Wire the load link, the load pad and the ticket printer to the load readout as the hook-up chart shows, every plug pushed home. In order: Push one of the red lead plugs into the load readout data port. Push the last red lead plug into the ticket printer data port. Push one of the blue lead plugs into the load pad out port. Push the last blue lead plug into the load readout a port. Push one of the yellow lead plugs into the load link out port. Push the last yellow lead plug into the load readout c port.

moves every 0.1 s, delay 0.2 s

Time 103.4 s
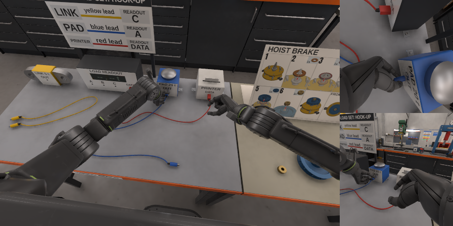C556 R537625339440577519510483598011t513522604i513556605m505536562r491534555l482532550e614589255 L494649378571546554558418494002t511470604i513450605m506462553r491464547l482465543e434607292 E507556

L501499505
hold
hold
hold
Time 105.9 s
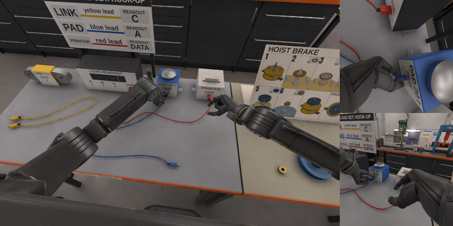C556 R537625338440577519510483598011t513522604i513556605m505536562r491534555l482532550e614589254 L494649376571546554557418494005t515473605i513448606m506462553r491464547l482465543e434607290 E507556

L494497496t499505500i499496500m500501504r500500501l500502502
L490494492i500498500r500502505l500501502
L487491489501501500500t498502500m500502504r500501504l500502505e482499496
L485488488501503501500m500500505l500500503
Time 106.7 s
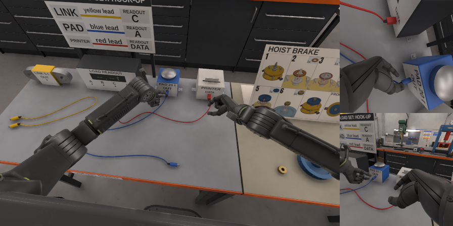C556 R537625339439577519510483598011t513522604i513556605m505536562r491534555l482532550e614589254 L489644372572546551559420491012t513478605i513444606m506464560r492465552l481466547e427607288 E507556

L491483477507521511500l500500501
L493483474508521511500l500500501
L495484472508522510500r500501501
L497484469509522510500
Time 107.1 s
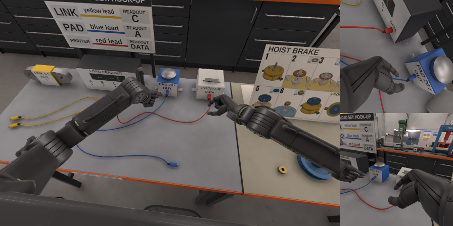C556 R537625339439577519510483598011t513522604i513556605m505536562r491534555l482532550e614589254 L486640365576552540563428472012t513478605i513444606m506463562r492465554l482467549e418604286 E507556

L498486467509522510500e474488492
L500487464509522510500e475488491
L500488462510521509500e476488490
L502490459510521509500
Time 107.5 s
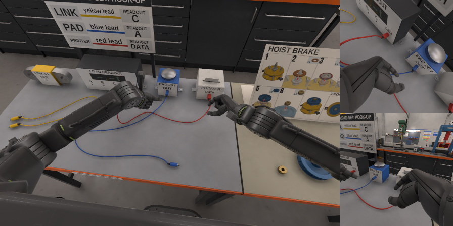C556 R537625339439577519510483598011t513522604i513556605m505536562r491534555l482532550e614589254 L485635355577557527562439450012t513478605i513444606m506463562r492466555l482466549e410601283 E507556

L502492457510522508500
L502493455510522508500
L502494453511522508500
L502495452511521507500
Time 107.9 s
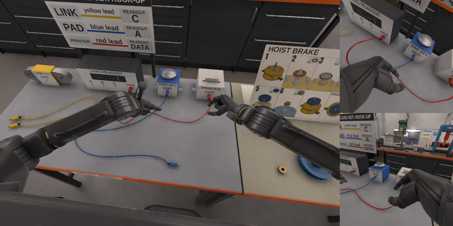C556 R537625339440577519510483598011t513522604i513556605m505536562r491534555l482532550e614589254 L485632342576563515554452430012t513478605i513444606m506463562r492466555l482466549e402598280 E507556

L503497451511521507500e481490484
L504499449511522507500e482491484
L505501447512522507500e484492483
L506502445512522506500e485494482
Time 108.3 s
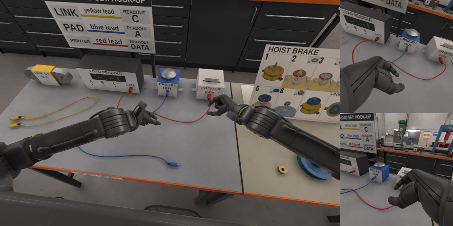C556 R537625339440577519510483598011t513522604i513556605m505536562r491534555l482532550e614589254 L486631327573568506539466414012t513478605i513444606m506463562r492466555l482466549e395595274 E507556

L506504445512522505500
L506507444512521505500
L506510446512521505500
L506513449512521504500
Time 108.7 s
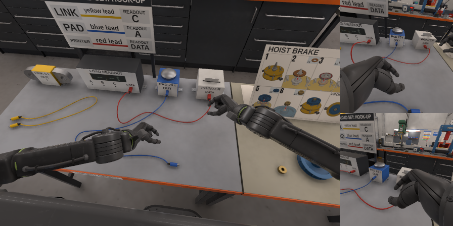C556 R537625339439577519510483598011t513522604i513556605m505536562r491534555l482532550e614589254 L488632310568573498519481404012t513478605i513444606m506463562r492466555l482466549e390593268 E507556

L505515456511520504500
L504515465510518503500
L503515475508514502500
L502515483
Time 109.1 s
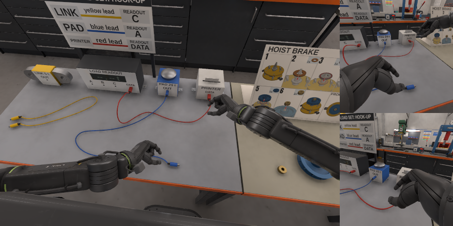C556 R537625339440577519510483598011t513522604i513556605m505536562r491534555l482532550e614589255 L490636294563577494497494400012t513478605i513444606m506463562r492466555l482466549e388594261 E507556

L501512489
L501507493
hold
hold
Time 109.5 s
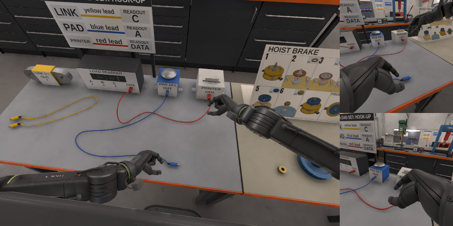C556 R537625339440577519510483598011t513522604i513556605m505536562r491534555l482532550e614589255 L490641289561579492487500401012t513478605i513444606m506463562r492466555l482466549e387594258 E507556

L500500499
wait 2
L507503505e507506508
L515507510e514513512
L522513516
L525518517
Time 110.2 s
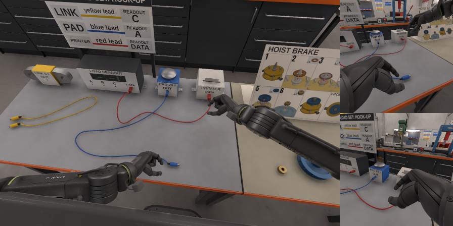C556 R537625339440577519510483598011t513522604i513556605m505536562r491534555l482532550e614589255 L491642289561579492487500401012t513478605i513444606m506463562r492466555l482466549e388595258 E507556

L523523515
L518526511
L511525507
L505523503
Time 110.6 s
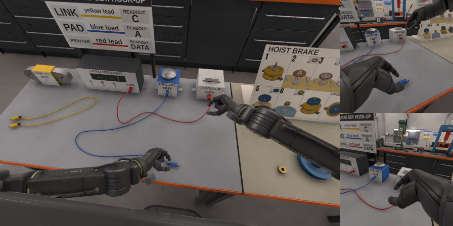C556 R537626339440577519510483598011t513522604i513556605m505536562r491534555l482532550e614589254 L498647294561578492487500401012t513478605i513444606m506463562r492466555l482466549e395602262 E507556

L501517501
L499513500
hold
hold
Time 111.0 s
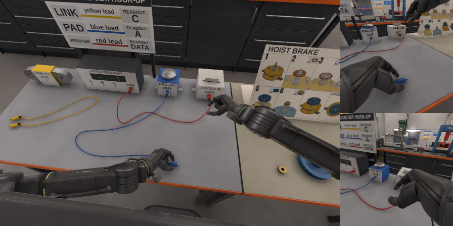C556 R537625339440577519510483598011t513522604i513556605m505536562r491534555l482532550e614589255 L501655296561578492487500401012t513478605i513444606m506463562r492466555l482466549e399606262 E507556

hold
L500501499t499500499
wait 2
Lt498500500i499499500
hold
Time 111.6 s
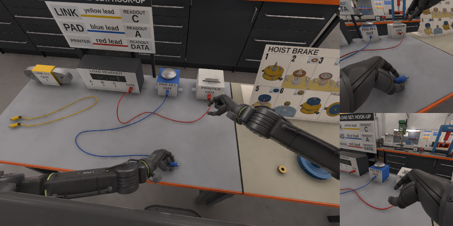C556 R537626339440577519510483598011t513522604i513556605m505536562r491534555l482532550e614589255 L501657296562578492487500401012t513478604i513444605m506463562r492466555l482466549e399606261 E507556

hold
Lt499496500i500505500l501501501
L499500499
Lt500495500i501506500
Lt500495500i501506500
Li501506500
Lt499498499i500503499
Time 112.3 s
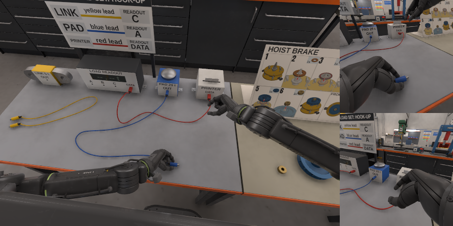C556 R537626339440577519510483598011t513522604i513556605m505536562r491534555l482532550e614589255 L501656296562578492487500401006t513474605i513448606m506463562r492466555l482467550e399606261 E507556

Lt500494498i501507497m500500499r500500499l500500499
Lt500489496i501511495m500500497r500500497l500500498
L499497499t500491497i501509497
L498492500500499500500t500494498i501504498m500500497l501500498
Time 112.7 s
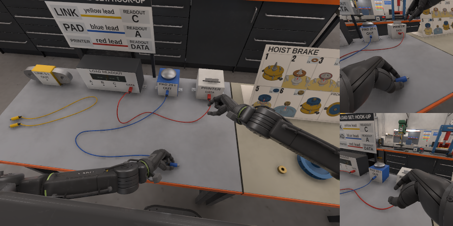C556 R537625339440577519510483598011t513522604i513556605m505536562r491534555l482532550e614589255 L501656296561578492487500401005t513474605i513450606m506463562r492466555l482467550e399606261 E507556

L497486502498496500500t500496499i501503499m500500497r500500498l501500498
L495482505496492499500e496495505
L492480509492487498500r500499498l500499499
L487479514490483497500i500505499
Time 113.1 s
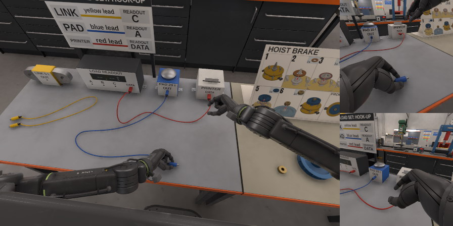C556 R537625339440577519510483598011t513522604i513556605m505536562r491534555l482532550e614589255 L500655296561579492488500401004t513473604i513451605m506463558r492467553l483467548e398606261 E507556

L484479518488480496500
L481480521488479495500t501495498i501506498l500500499
L480481523488479494500t501493498i501507498r500499499
L478483525488479494500t501492498i501508497m500500499l500499499
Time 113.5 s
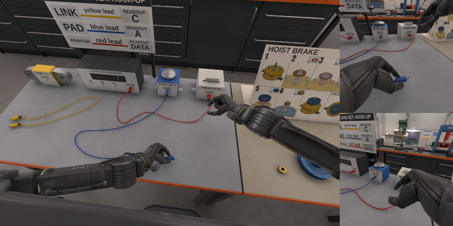C556 R537625339440577519510483598011t513522604i513556605m505536562r491534555l482532550e614589255 L497648300565576495505489401004t513473604i513450605m506463557r492466551l482466546e397604262 E507556

L477485526488479494500t501491498i501508497m500500498r500499498l500499498
L476487527488478494500t501490498i502509497m500500498
L476489528488478493500t501490497i502509497m500500498r500499498e493489506
L475489529489478493500t501490497m500499498
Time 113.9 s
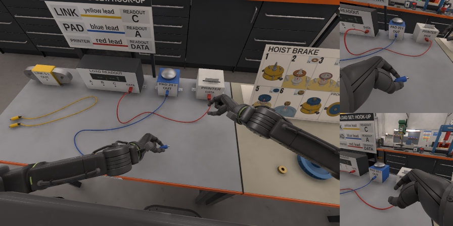C556 R537625339440577519510483598011t513522604i513556605m505536562r491534555l482532550e614589254 L490642309570571501526475407004t513473604i513451605m506463556r492465549l482466545e394601263 E507556

L475490530489478492500i501510497l500499499
L474492530489478492500
L474493531489479492500
L474493532490479492500
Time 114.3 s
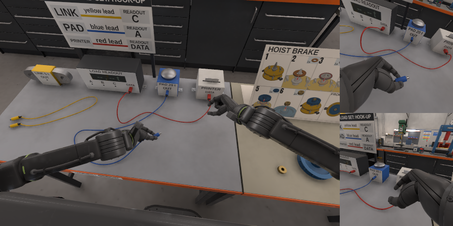C556 R537626339440577519510483598011t513522604i513556605m505536562r491534555l482532550e614589254 L483639318575566509545460420003t513472604i514451605m506462553r492464548l482465543e392597265 E507556

L475493532490479491500
L475494532490478491500
L476495532491478491500
L476495532491478490500e501496508
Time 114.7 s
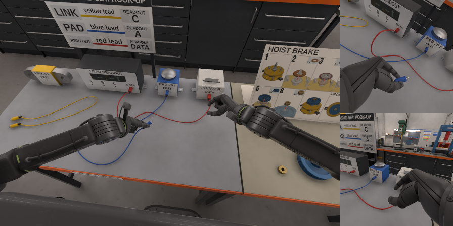C556 R537626339440577519510483598011t513522604i513556605m505536562r491534555l482532550e614589254 L475637329577560520557447438003t513472604i513451606m506462553r492464547l482464543e391595266 E507556

L477495532491478490500
L478496531491478490500
L480496529492478490500
L482497528493478489500
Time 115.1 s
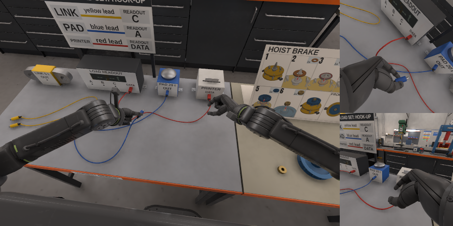C556 R537626339440577519510483598011t513522604i513556605m505536562r491534555l482532550e614589254 L467635340577555532563434459003t513472604i513451606m506462553r492464547l482464543e391594268 E507556

L485498525493479489500
L487498522494481490500
L490499518495485492500
L494499515497489495500
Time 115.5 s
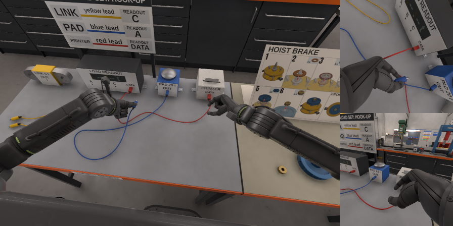C556 R537625339440577519510483598011t513522604i513556605m505536562r491534555l482532550e614589254 L461634350574549546562424481003t513472604i513451606m506462553r492464547l482464543e393595270 E507556

L496499511498493497500
Lt500493498i501508497
Lt500495499i501506498m500500501l500501501
L500500500m500501502r500501501l501501502
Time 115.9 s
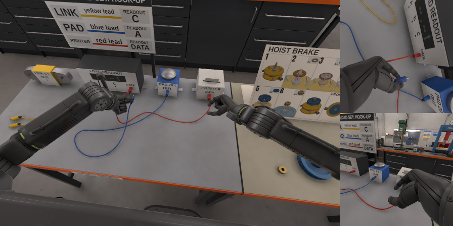C556 R537626339440577519510483598011t513522604i513556605m505536562r491534555l482532550e614589254 L458634356571546554558419493003t513472604i513451606m506462553r492464547l482464543e395597271 E507556

Lt500495499m500501503r500501502
hold
L500499499
hold
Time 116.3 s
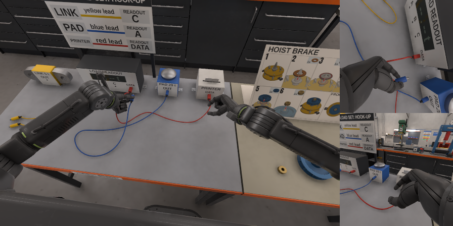C556 R537625339440577519510483598011t513522604i513556605m505536562r491534555l482532550e614589254 L458634356570546555558418494004t513473605i514451605m506463555r492465549l482465544e395597272 E507556

B500503500
B500511500
B500523500
B501535500
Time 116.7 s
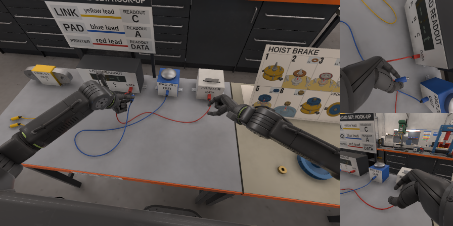C556 R537626339440577519510483598011t513522604i513556605m505536562r491534555l482532550e614589254 L458634356570546555558418494004t512473605i514451605m506463556r492465549l482465545e395597272 E507556

B501546500
B501554500
B500560500
B500562501
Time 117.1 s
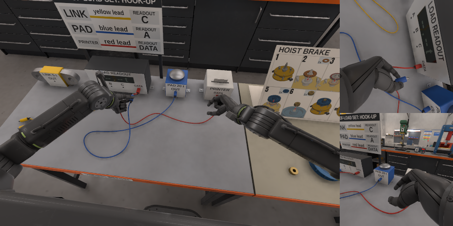C556 R536626339439577519510483598011t513522604i513556605m505536562r491534555l482532550e613589255 L457634357570546555558419494004t512473605i514451605m506463556r492465549l482465545e394597272 E507556

B501562501
B501559500
B501555500
B500547500
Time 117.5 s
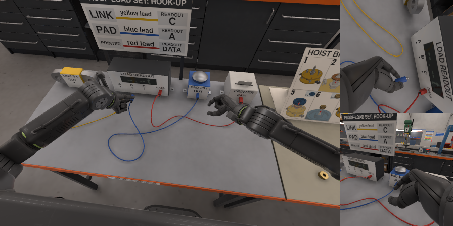C556 R537625339440577519510483598011t513522604i513556605m505536562r491534555l482532550e615589254 L458634357570546555558418494004t512473605i514451605m506463556r492465549l482465545e396597272 E507556

B500537500
B500525500
B501512500
hold
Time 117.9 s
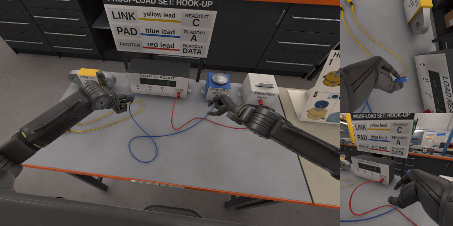C556 R538625338440578519510483598011t513522604i513556605m505536562r491534555l482532550e616589254 L458634356570545555557418494004t512473605i514451605m506463556r492465549l482465545e397597272 E507556

L503499499500500500500
hold
hold
hold
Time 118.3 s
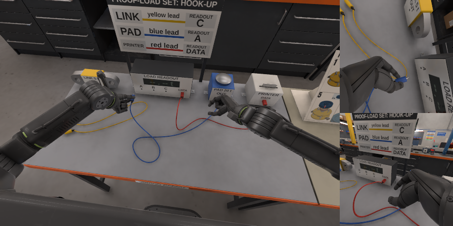C556 R538626339439577519510484598011t513522604i513556605m505536562r491534555l482532550e614588254 L458634356570546555558419494004t512473605i514451605m506463556r492465549l482465545e395597272 E507556

hold
hold
hold
L502506504
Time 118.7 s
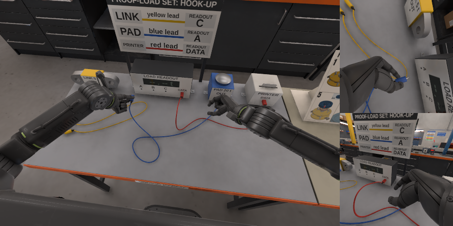C556 R537625339440577519510483598011t513522604i513556605m505536562r491534555l482532550e615589254 L458634356570545555557418494004t512473605i514451605m506463556r492465549l482465545e396597272 E507556

L503514510
L506524520
L507530528500501500500
L508530533t501493498i501507498r500500501l500501501
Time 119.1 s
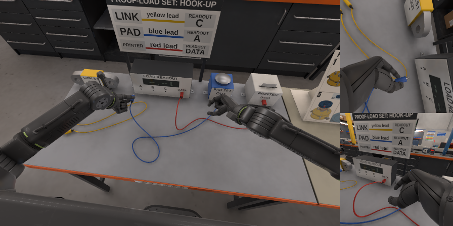C556 R537625339440577519510483598011t513522604i513556605m505536562r491534555l482532550e614589254 L458635358570546555557418494004t512473605i514451605m506463556r492465549l482465545e396598272 E507556

L507526533t501492498i501508498
L506518528t501491497i501509497m500500499r499500499l500500499
L504512521t501490497i501510496m500499498
L502507512t501489497i502511496r500500498
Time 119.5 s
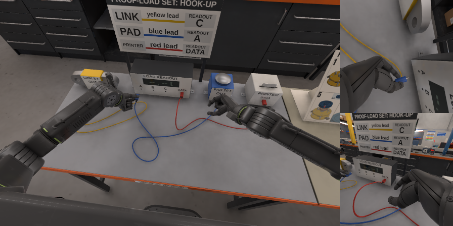C556 R537626339440577519510483598011t513522604i513556605m505536562r491534555l482532550e614589254 L460645367571546554557418494004t513473605i514451606m506463556r492465550l482466546e405602278 E507556

Lm500499498r500499498l500499499
L499501501t501490497i502509497l500499499
Lt500494498i500506498
Lt501495499i500505499m499501501r500500501l500500501
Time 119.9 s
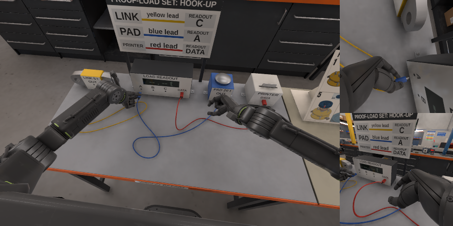C556 R537625339440577519510483598011t513522604i513556605m505536562r491534555l482532550e614589254 L461648373571546554557418494004t513472605i514451605m506462554r492465548l482466544e409603281 E507556

L499500499m499501502r500501502l501501502
Li501506498m500501503
Lr500501502
hold
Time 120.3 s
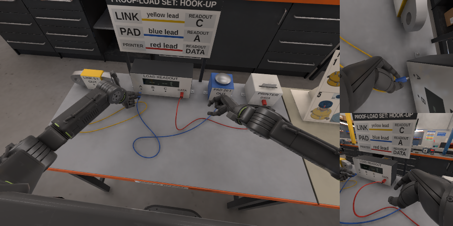C556 R537626339440577519510483598011t513522604i513556605m505536562r491534555l482532550e614589254 L461648373571546554557418494004t513473605i513451606m505463554r492465548l482465544e410603281 E507556

hold
L500500504497502501500t500493498i501506498
L500500509494503501500i501507498r500499499
L501499511494502501500
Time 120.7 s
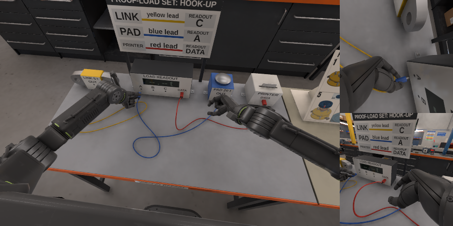C556 R537625339440577519510483598011t513522604i513556605m505536562r491534555l482532550e614589254 L461649373571546554557418494004t513473605i514451605m506463556r492465550l482466545e410603281 E507556

L501499510m500500499
L501499507
L501499506
L500499504
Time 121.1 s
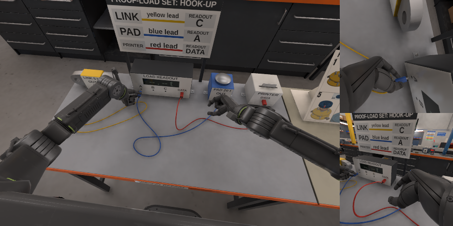C556 R537626339440577519510483598011t513522604i513556605m505536562r491534555l482532550e614589254 L461649376572549550558418497003t512473605i514451606m506463556r492465550l482466545e412602285 E507556

L500499503
L500499502
hold
hold
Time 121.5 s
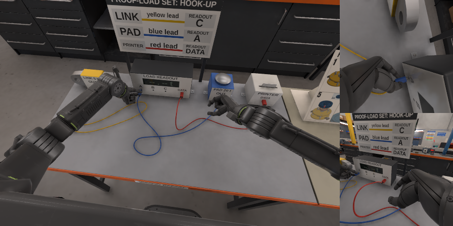C556 R537625339440577519510483598011t513522604i513556605m505536562r491534555l482532550e614589254 L461649378571549550558419498003t512473605i514451606m506463555r492465550l482466545e414601287 E507556

Lt502492498i501509497l500500499
Lt502491497i501510496m500499499r500500499
Lt503489497i502511496m500499498r500499498l500499498
L500499500t503487496i502513495
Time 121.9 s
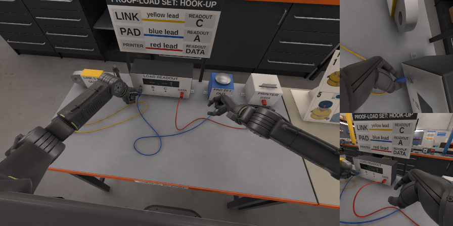C556 R537625339440577519510483598011t513522604i513556605m505536562r491534555l482532550e614589254 L461649378571549550558419498003t511473605i513451606m506463555r492465549l482466545e414601287 E507556

L500499501t503486495i502514495
L500498502m500500499
L501498502r500500499
L501499502t503487496
